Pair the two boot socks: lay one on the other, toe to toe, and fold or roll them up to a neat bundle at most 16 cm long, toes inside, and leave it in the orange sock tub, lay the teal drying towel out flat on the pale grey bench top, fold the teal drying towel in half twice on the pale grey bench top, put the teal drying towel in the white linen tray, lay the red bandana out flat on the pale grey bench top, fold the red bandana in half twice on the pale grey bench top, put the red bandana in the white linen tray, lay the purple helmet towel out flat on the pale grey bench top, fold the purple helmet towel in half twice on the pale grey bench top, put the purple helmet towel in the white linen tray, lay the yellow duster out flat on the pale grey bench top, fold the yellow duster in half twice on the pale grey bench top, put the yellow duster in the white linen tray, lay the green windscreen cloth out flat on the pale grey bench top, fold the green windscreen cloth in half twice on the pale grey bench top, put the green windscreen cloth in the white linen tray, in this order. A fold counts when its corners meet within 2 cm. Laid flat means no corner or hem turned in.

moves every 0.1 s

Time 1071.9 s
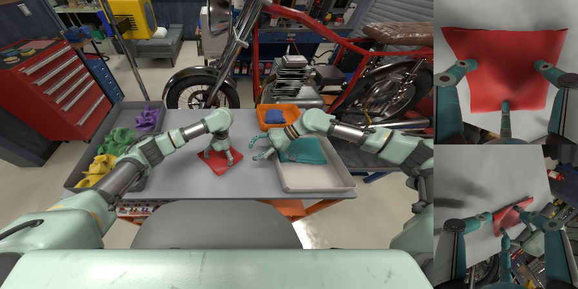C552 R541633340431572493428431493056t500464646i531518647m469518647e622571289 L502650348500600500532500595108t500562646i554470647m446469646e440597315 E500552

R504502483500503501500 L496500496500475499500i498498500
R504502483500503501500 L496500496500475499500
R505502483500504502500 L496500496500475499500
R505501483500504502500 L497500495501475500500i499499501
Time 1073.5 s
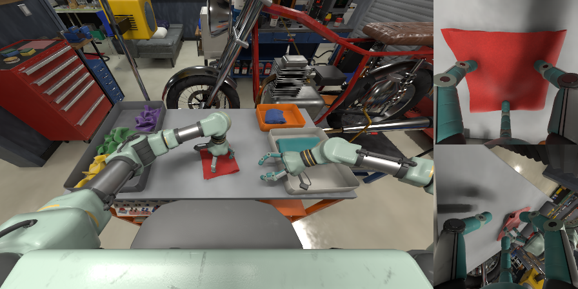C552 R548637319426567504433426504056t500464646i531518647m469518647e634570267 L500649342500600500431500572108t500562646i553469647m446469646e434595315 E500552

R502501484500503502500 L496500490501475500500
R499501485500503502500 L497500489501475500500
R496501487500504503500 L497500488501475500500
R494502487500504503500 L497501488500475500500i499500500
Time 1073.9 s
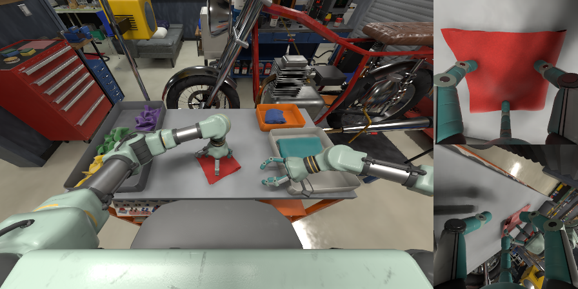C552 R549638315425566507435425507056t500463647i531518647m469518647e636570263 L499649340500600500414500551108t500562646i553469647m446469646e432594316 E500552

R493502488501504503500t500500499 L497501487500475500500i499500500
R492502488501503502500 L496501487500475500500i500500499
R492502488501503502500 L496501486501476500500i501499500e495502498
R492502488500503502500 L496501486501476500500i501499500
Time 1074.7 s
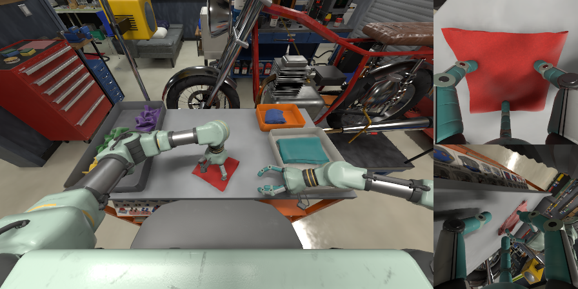C552 R544641307422561514440421511056t500464646i531518647m469518647e637571259 L497650332500600500400500500108t500562646i553469646m446469646e428593316 E500552

R493502488500503502500 L497501483500475501500
R494502488500504502500 L497501483500475501500m500501501
R494502488501504503500 L498501482501476501500e498501500
R493502488501504503500 L498501481501476501500
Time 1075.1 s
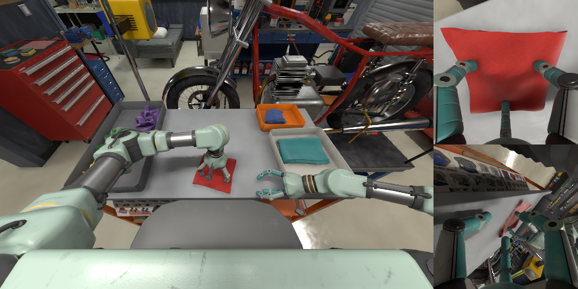C552 R543641304421559517442420513056t500464646i531518647m469518647e637571257 L497650328500600500403500476108t500562646i554469647m446468647e427591316 E500552

R492503486501504503500 L497501479500477500500
R492503484501504503500 L496501476500480500500
R491503482501505504500 L496501471500486501500i501500500m501501500
R491504481501505504500 L495501467
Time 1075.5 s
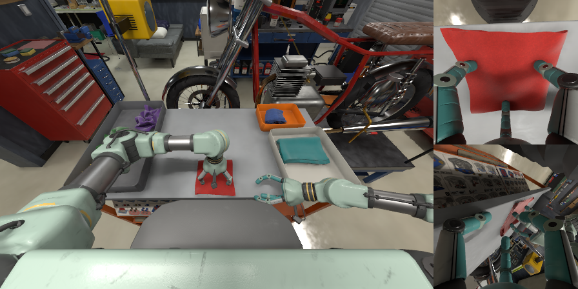C552 R540642300420556522446417514056t500464646i531518647m469518647e638572255 L496649320501600500412501452109t500562646i553468647m446469647e425591316 E500552

R492504483500505503500 L496501470
R493502486500503502500e499501502 L496501476i501501500
R494501491500502501500 L497501485
Lm501501499
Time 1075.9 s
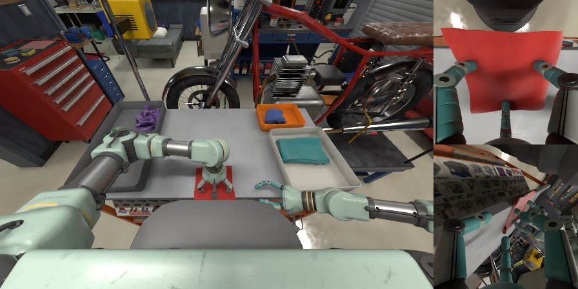C552 R539644295419553525449415516056t500463646i531518647m469518647e638573255 L495649312500600501414500450109t500562646i554468646m446469647e425591317 E500552

Li501502500
R498499498500500500500
hold
Li500502501
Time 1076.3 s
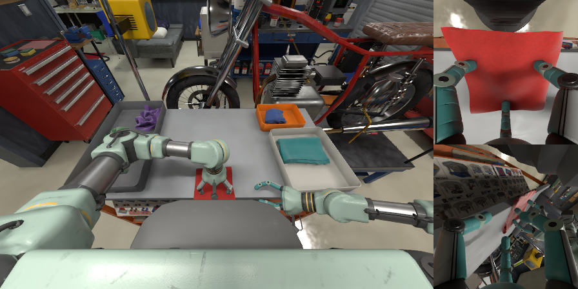C552 R538644295419553526450415516056t500463646i531518647m469518647e638573254 L495649312500600500414500450108t500562646i555468646m447470646e425591316 E500552

R498498499t500499500i501501499m499501500 Lt500499500i499502501m502502500
R495496499501501501500t500491500i509505499m492505500 L498494499t500495500i495503500m506503500
R491494499501502503500t500484500i514508500m486508500 L498486499i492505500e502491504
R488493498502502505500i513507500 L498477499501501498500i496503500m506503501
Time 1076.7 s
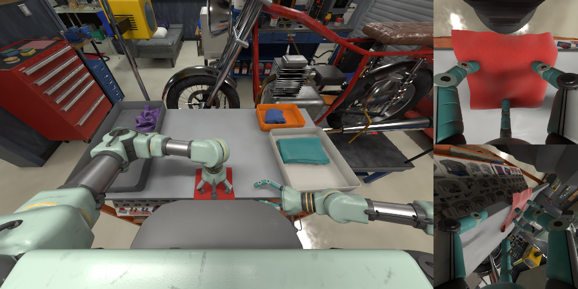C552 R537643295418551527452414516078t500452646i540523647m460523647e638574254 L495647312500600500414500450098t500558646i549472646m452472646e425590317 E500552

R487493497502503505500e498515491 L497472498501503493500t500498500i495503500
R488495498502502504500e497515492 L491473498501506487500
R490498498501502503500e498514492 L483478497500508482500t500498500
Re498510495 L475482497501509479500t500497500
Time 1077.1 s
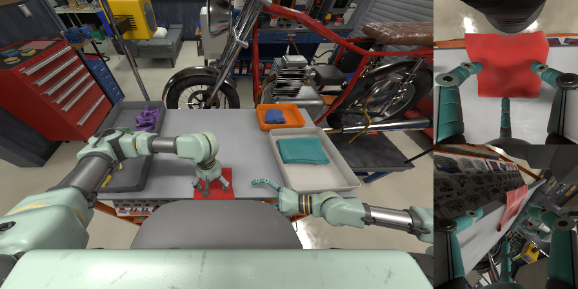C552 R534642295417547529456412516088t500448646i545526646m455526647e637578251 L492640311514599500411513455092t500556646i546474646m455474647e417589315 E500552

R495501498 L469486497501509478500t500496500
R495501498 L464489497501509478500i493504500m506504499
R496501498 L462491497501509478500t500490500i484509499m515509498
R496501498 L461493496502509477500t500499500i500499500m499500500
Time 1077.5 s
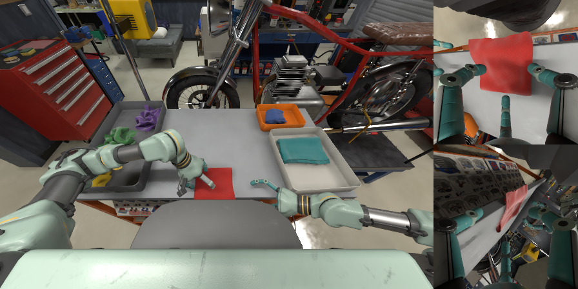C552 R533643295417546530456411516088t500448646i545526646m455526647e637581249 L483636310538593498413535464074t500549647i537479646m463479646e396595301 E500552

R496502499 L461494496502509477500i505497500
R495503499 L463495493504508478500m491495501e447507433
R495503499 L465497490507506479500t500502500
R494503499 L467499482511504480500
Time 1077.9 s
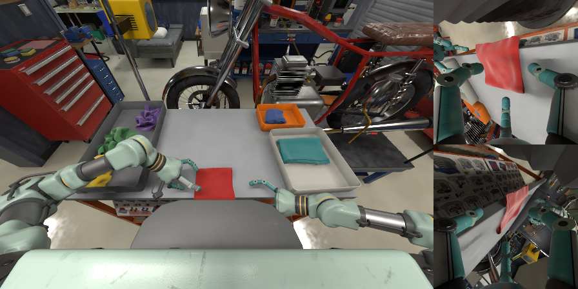C552 R532644295417546530456411516088t500448646i545526646m455526647e636583249 L472634308559581498422557473088t500552646i545474646m455474647e377598280 E500552

R494503498 L469500474514503480500
R493505498 L472501468515502481500
R492506499 L477501465516502481500
R491508500 L484507469514499482500
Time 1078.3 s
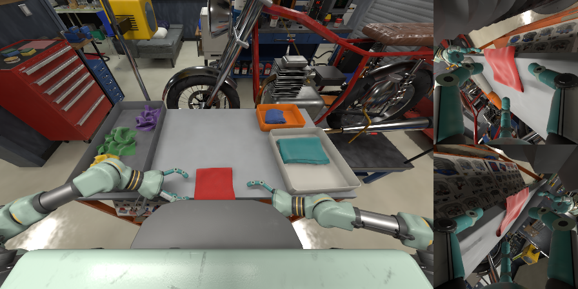C552 R530646295417546530456411516088t500448646i545526646m455526647e635587249 L463634299575565508436575486088t500552646i545474646m455474647e364593255 E500552

R490511501 L492515476512494484500
R489512501 L499527485509489486500
R489512501 L505538492506485488500
R490509500 L510539496503486491500
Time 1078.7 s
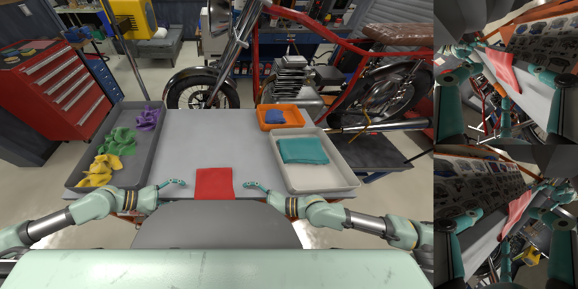C552 R527650296417546530456411516088t500448646i545526646m455526647e632593248 L463643295583551523450586487088t500552646i545474646m455474647e361592240 E500552

R493505500 L512534499502488494500
L510522501501492496500
hold
hold
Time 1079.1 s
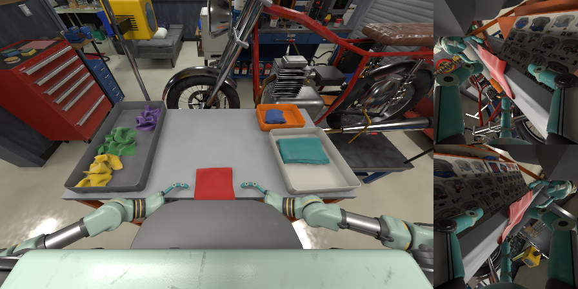C552 R525651296417546530456411516088t500448646i545526646m455526647e631596248 L466650296583547531456588484088t500552646i545474646m455474647e366601234 E500552

L501500499
hold
hold
hold
hold
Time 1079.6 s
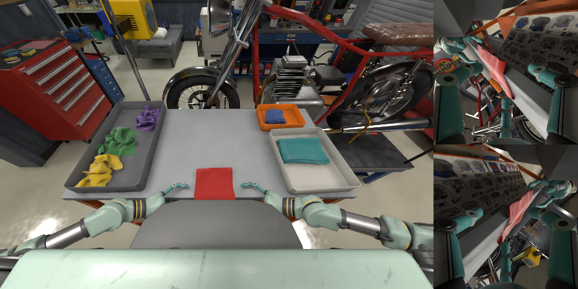C552 R525651296417546530456411516088t500448646i545526646m455526647e631596248 L466650296583547531456588484088t500552646i545474646m455474647e366602234 E500552

L501499500
R501499499
hold
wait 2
R499499499 L501499499
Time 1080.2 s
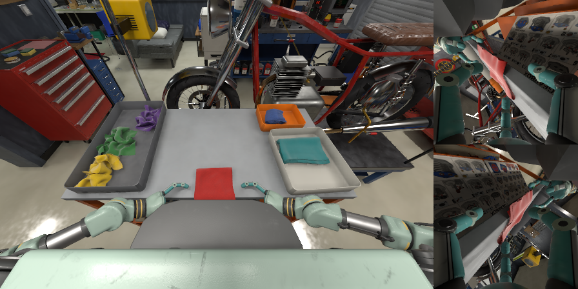C552 R525651296417547530456411516088t500448646i545526646m455526647e631595248 L466651296583547531456588484088t500552646i545474646m455474647e366602234 E500552

R496499500 L503500500
R491500501 L507501501
R485500502 L513502503
R480501503 L517502504
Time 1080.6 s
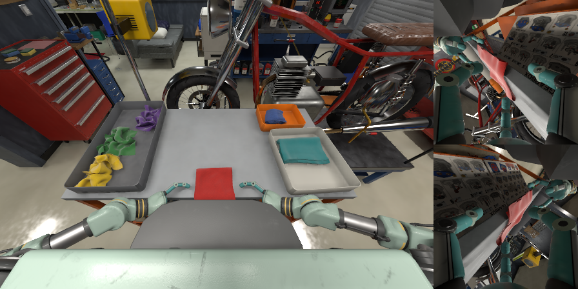C552 R523651296417546530456411516088t500448646i545526646m455526647e630598248 L468651296583547531456588484088t500552646i545474646m455474647e368604234 E500552

R478501503 L520502505
R477501504 L521500505
R477500503 L523499505
R477499504 L523499505
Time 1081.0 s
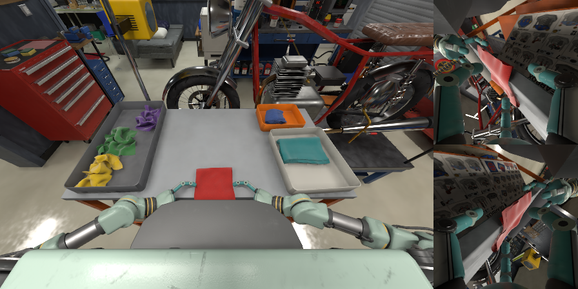C552 R516652298417546530456411516088t500448646i545526646m455526647e624606248 L475652298583547531456588484088t500552646i545474646m455474647e374612235 E500552

R480500503 L520499504e520522500
R485500502 L515499502
R491500501 L509499501
hold
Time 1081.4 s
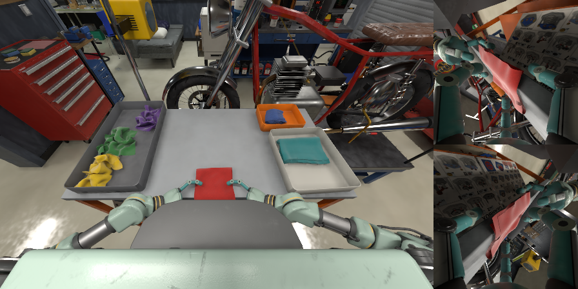C552 R510652299417547530456411516088t500448646i545526646m455526647e620612248 L481652299583547531456588484088t500552646i545474646m455474647e379618235 E500552

hold
L500499499
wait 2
R499498498 L501498498
R497497498 L502496498
R495495497 L503493497
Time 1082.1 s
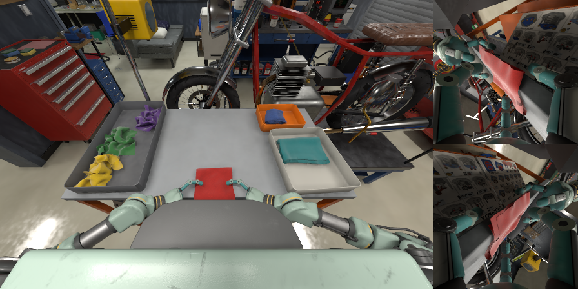C552 R510652299417547530456411516088t500448646i545526646m455526647e619612248 L481652299583547531456588484088t500552646i545474646m455474647e380618235 E500552

R495493497 L503491496
R496491496 L503491495
R497490495 L502490494
R498490495 L502490495
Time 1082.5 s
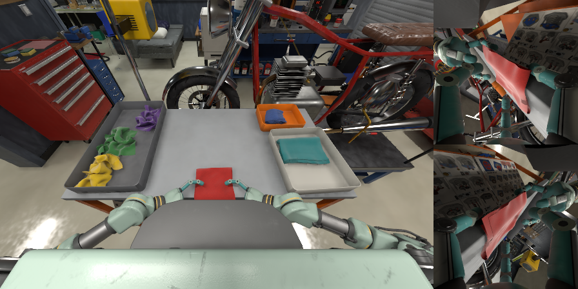C552 R508650298417547530456411516088t500448646i545526646m455526647e618613247 L482649298583547531456588484088t500552646i545474646m455474647e380618234 E500552

R498490496 L501490495
R499491497 L501491497
R499492498 L501493498
L501495499
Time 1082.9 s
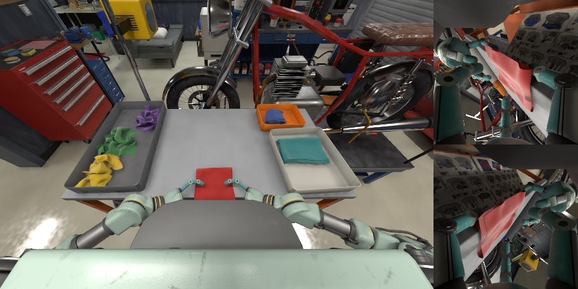C552 R508647297417546530456411516088t500448646i545526646m455526647e618613247 L482646297583547531456588483088t500552646i545474646m455474647e380618234 E500552

R500497498
hold
hold
hold
R501501499t500505500i496498500m504498500 L498501498t500496500i496502500m504502500
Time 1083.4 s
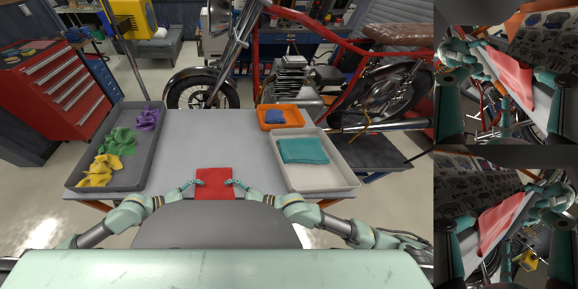C552 R508647297417546530456411516088t500448646i545526646m455526647e618613247 L483646297583547531456588484088t500552646i545474646m455474647e380618234 E500552

R503502499t500512500i489494500m511494500 L497503497t500488500i489506500m510506500
R504504498t500512500 L495505497t500488500
R504505498t500512500i490494500m510494500 L495505497t500488500i490506500m510506500
R504506498t500512500i490494500m510494500 L495505497t500488500i490506500m511506500
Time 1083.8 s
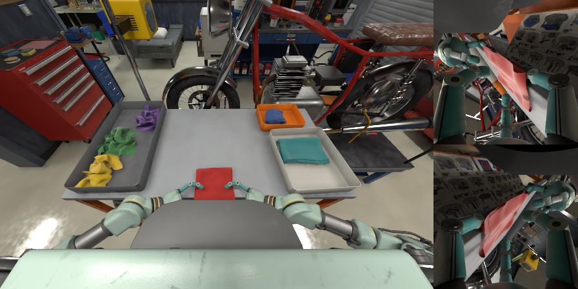C552 R509648297417546530456411516062t500462646i534520646m466519647e619613246 L481648297583547531456588484062t500538647i534480646m465480647e379617233 E500552

R504506498t500503499i496498499m504498499 L495505497t500497499i497502499m504502499
Rt500508498i489494497m511494497 Lt500492498i489506497m511506497
Rt500503500i497498500m503498500 L497501498t500499500i499500500m501500500
Rt500506500i494496499m506496499 Lt500493499i493504499m508504498
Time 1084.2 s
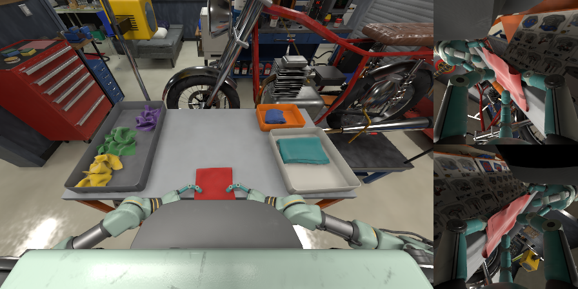C552 R510650296417546530456411516044t500469646i526515645m474515645e620612246 L480649296583547531456588484046t500531646i527484645m473484646e378616233 E500552

Rt500500502i501501502m499501502 Lt500500501i501500502m500500501
Rt500503499i495497499m505497499 Lt500496499i495503499m506504498
Rt500498501i502501501m498501501 Lt500502501i502499501m498499501
R500499499t500502501i499500501m501500501 Lt500500501i499500501m500500501
R503500499t500509501i494496501m507496501 L499500499t500492501i493504501m506503502
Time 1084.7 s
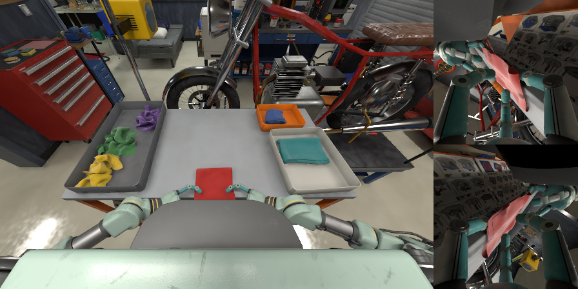C552 R510650296417547530456411516042t500471647i525514646m475514647e620612246 L480649296583547531456588484043t500530646i525485646m475486646e377616233 E500552

R505501498t500503499i496498499m504498499 L496502498t500498500i499501500m501500500
R506501498t500503500i499499500m502499500 Lt500494498i492505497m508505497
Rt500505500i496498500m504498500 L497501498t500495500i496503500m504503500
Rt500504501i497498501m503498501 Lt500496501i497502501m503502501
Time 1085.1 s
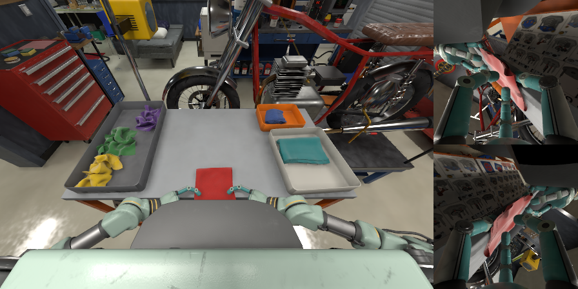C552 R511650296417546530456411516029t500478647i520512647m480511647e621611246 L479650296583547531456588484027t500522646i518490646m482490646e377615232 E500552

Rt500505500i496498500m504498500 Lt500498501i498501501m501501501
Rt500505498i495497498m505497498 Lt500498499i497502499m503502499
Rt500501500i498499500m501499500 Lt500491496i488506494m512506494
Lt500498499i497501499m503501499
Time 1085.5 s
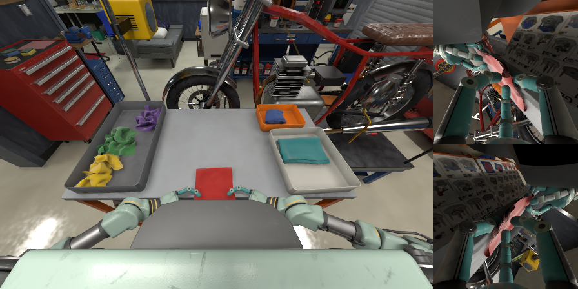C552 R511650296417547530456411516021t500482646i516509646m484509646e621610246 L479650296583547531456588483014t500516644i512493644m488493644e376615232 E500552

Lt500494498i492504497m507504497
Lt500491496i489506494m511506494
Lt500489495i487508492m513507493
Lt500494498i493504497m507504497
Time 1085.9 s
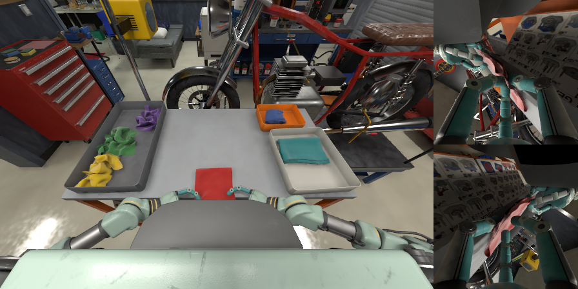C552 R511650296417547530456411516022t500481647i516509647m483509647e621610246 L479650296583547531456588484001t500512643i505496641m494496641e376615232 E500552

Lt500498500i500501501m500501501
Lt500500501i502500502m497499502
Lt500500501i503500502m497499502
Lt500501501i504499502m496499502
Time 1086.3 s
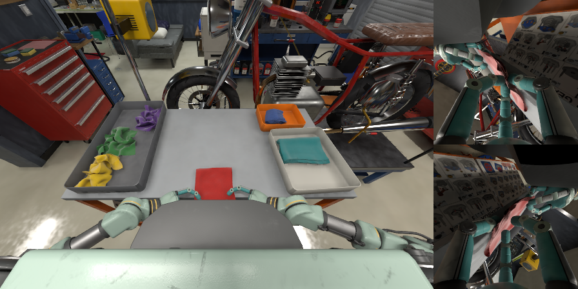C552 R511650296417547530456411516022t500481647i516509647m483509647e621610246 L479650296583547531456588484005t500513645i507495643m492495643e376615232 E500552

Li504499502m496499502
Lt500501501m497499502
Li502499502m497498502
Lt500501501i502499501
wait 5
R502501499t500503500i498499500m502499500 L498501499
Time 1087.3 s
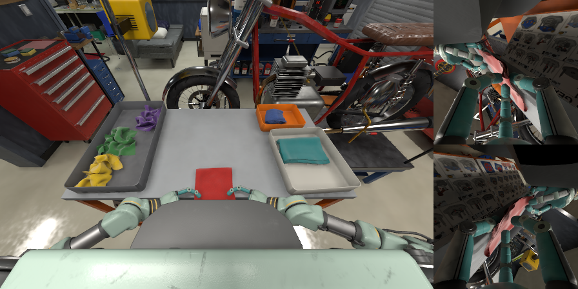C552 R511650296417547530456411516022t500481647i516509647m483509647e621610246 L479650296583547531456588484012t500515646i512493646m488493646e376615232 E500552

R503502498t500506500i496497500m505497500 L497503499t500497498i496502498m504502498
R503502498i495497500 Lt500491496i489506494m511506494
Rt500506500i495497500m505497500 Lt500486493i483510490m517510490
Rt500506500i495497500m505497500 Lt500488494i485509490m515509490
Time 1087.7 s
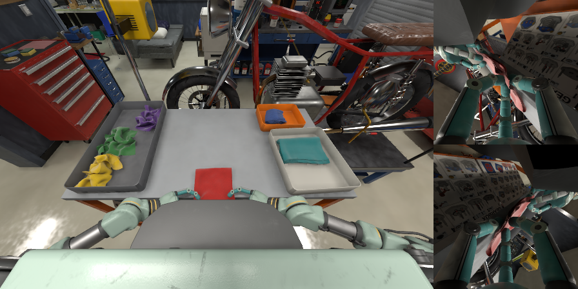C552 R512651296417546530456411516013t500486647i513507647m487507647e622610246 L478651296583547531456588484003t500511644i507495643m493495643e376614232 E500552

Rt500506500i495497500m505497500 Lt500488494
Rt500507499i495497499m506496499
Ri494496499m507495499 Li487509491
Rt500503498i494495499m507494498
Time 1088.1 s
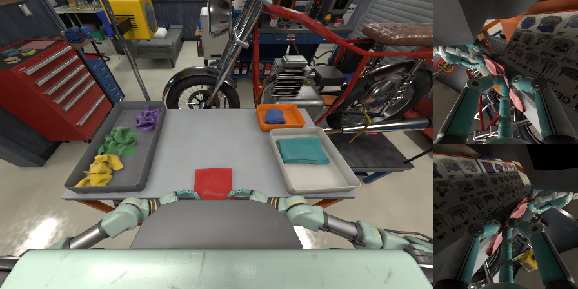C552 R512651296417546530456411516007t500489649i509507648m491507649e622610246 L478651296583547531456588484001t500511645i506495643m495495643e376614232 E500552

Ri494495499m503496498
Rt500510496i493495496m508493495
Rt500517492i486491489m515489489 Lm512509492
Rt500522489i479487484m522485484
